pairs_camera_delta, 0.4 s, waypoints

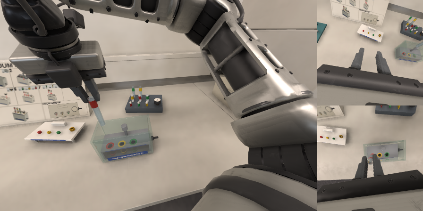R -170 -23 264, -12 56 82, 95 -19 26, 15. L -400 85 109, -14 4 99, 98 -10 14, 32. Base. Head -35 36. Camera 393, 0 -81 -59

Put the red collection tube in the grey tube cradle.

R: position x=-2 y=+73 z=+44 rotation rx=-0.5 ry=+0.0 rz=-0.5 grip=-14 | L: position x=+0 y=+0 z=+0 | base forward=+0 left=+0 turn_left=+0.0
